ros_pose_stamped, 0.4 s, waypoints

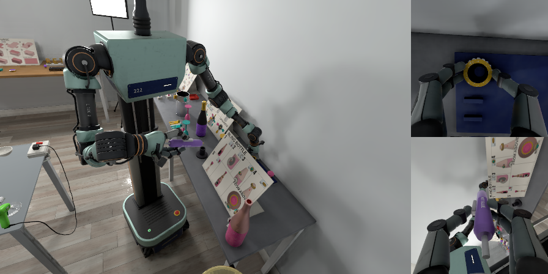R 428 -53 488, 0 94 -34, -19 -34 -92, 26, tips 0 -22 146, 12 21 147, -12 22 147. L 367 600 25, 6 26 -96, 97 -26 -1, 48, tips 0 30 145, 12 -33 147, -12 -37 146. Base. Camera 845 -344 899, -58 55 -60, 63 77 10
right_pose: {position: {x: 0.4279, y: -0.0531, z: 0.4878}, orientation: {x: -0.815, y: 0.078, z: 0.056, w: 0.571}}
right_gripper: {position: 0.0262}
right_thumb: {thumb_x: 0.0000, thumb_y: -0.0215, thumb_z: 0.1459}
right_index: {index_x: 0.0115, index_y: 0.0211, index_z: 0.1470}
right_middle: {middle_x: -0.0115, middle_y: 0.0224, middle_z: 0.1475}
left_pose: {position: {x: 0.3673, y: 0.5998, z: 0.0250}, orientation: {x: -0.787, y: -0.603, z: -0.104, w: 0.084}}
left_gripper: {position: 0.0476}
left_thumb: {thumb_x: 0.0000, thumb_y: 0.0300, thumb_z: 0.1449}
left_index: {index_x: 0.0115, index_y: -0.0327, index_z: 0.1467}
left_middle: {middle_x: -0.0115, middle_y: -0.0368, middle_z: 0.1455}
base: {forward: 0.0000, left: 0.0000, turn_left: 0.000}

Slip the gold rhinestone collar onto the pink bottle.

right_pose: {position: {x: 0.4284, y: -0.0530, z: 0.4878}, orientation: {x: -0.815, y: 0.079, z: 0.057, w: 0.571}}
right_gripper: {position: 0.0114}
right_thumb: {thumb_x: 0.0000, thumb_y: -0.0153, thumb_z: 0.1441}
right_index: {index_x: 0.0115, index_y: 0.0164, index_z: 0.1456}
right_middle: {middle_x: -0.0115, middle_y: 0.0167, middle_z: 0.1461}
left_pose: {position: {x: 0.3679, y: 0.5993, z: 0.0309}, orientation: {x: -0.786, y: -0.604, z: -0.106, w: 0.080}}
left_gripper: {position: 0.0318}
left_thumb: {thumb_x: 0.0000, thumb_y: 0.0199, thumb_z: 0.1430}
left_index: {index_x: 0.0115, index_y: -0.0187, index_z: 0.1437}
left_middle: {middle_x: -0.0115, middle_y: -0.0312, middle_z: 0.1452}
base: {forward: -0.0001, left: 0.0000, turn_left: 0.000}
